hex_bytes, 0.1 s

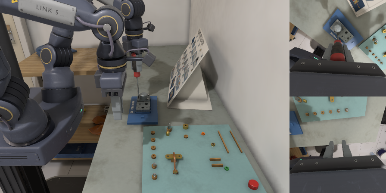R -80 303 487, 0 100 0, -1 0 -100, 24. L -46 312 836, 0 100 0, 60 0 -80, 29. Base. Camera 1350, -2 47 88, 100 4 0

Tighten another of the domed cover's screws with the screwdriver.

800800800800800800C7C8088028048017FF5ADFCB800800800
